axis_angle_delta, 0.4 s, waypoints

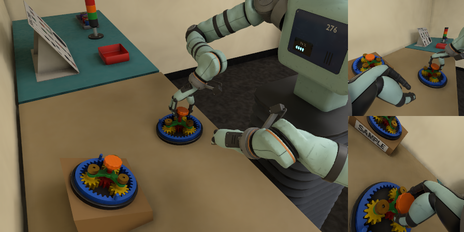R 408 -181 67, 0 0 -100, 96 -29 0, 27, tips 13 17 105, 18 58 106, 4 55 105. L 421 78 158, -40 -56 -73, -81 58 0, 3, tips 12 -28 104, 13 -51 105, 5 -37 62. Base. Camera 765 490 620, -35 -72 -60, -90 44 0

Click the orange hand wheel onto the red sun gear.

right position: -0.1 0.0 -0.2; rotation: 0.79 0.61 0.00 0.1; gripper: 2.5; thumb: 0.0 0.1 0.0; index: 0.0 -0.3 -0.1; middle: 0.0 0.0 0.0
left position: 0.0 0.0 0.0; rotation: -0.81 -0.56 -0.18 0.1; gripper: 0.3; thumb: 0.0 0.0 0.0; index: 0.0 0.0 0.0; middle: 0.0 0.0 0.0
base: 0.0 0.0 0.0
